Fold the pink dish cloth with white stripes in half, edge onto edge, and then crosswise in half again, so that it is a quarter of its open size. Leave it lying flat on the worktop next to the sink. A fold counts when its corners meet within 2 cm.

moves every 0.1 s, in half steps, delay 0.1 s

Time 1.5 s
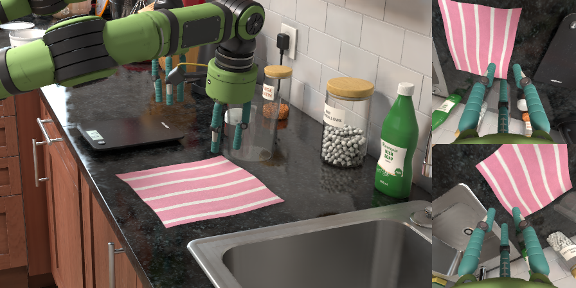C522 R507611529492599514455484588036e456560479 L480609582504599485410511542037e412562613

R514560524509498503500 L523556490490460502500
R511562517509496503500 L517556493490462502500
R506560511509496503500 L513560494492462501500
R503562506 L508562497494468499500
R502562502 L504566497496476499500
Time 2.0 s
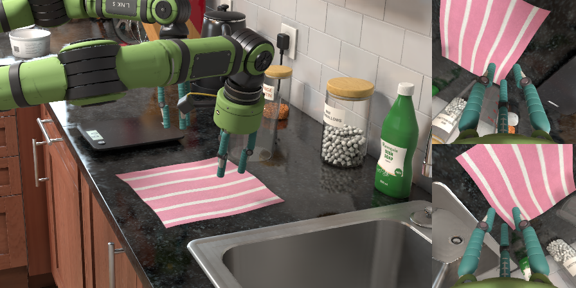C522 R510625534489597520453477585036e459569483 L485622580509598480401511512037e413569613

R500562500 L500570500496486499500
R500558500 L500576500
R500544500 L500562500e503522504
R500524500 L500534500e502510500
hold
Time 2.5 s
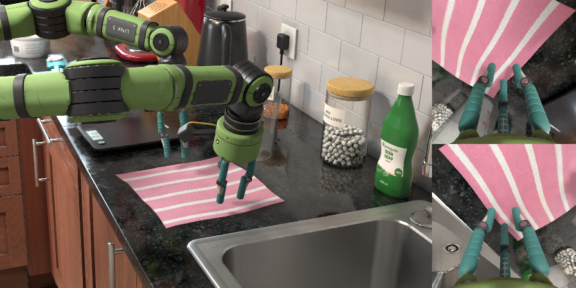C522 R510639535488597521453476585036e461575482 L485639580512597478401512500036e414576617

hold
hold
R500502500 L500502500
R500514502 L502516502
R500528502502500502500e501506504 L501528504502502502500
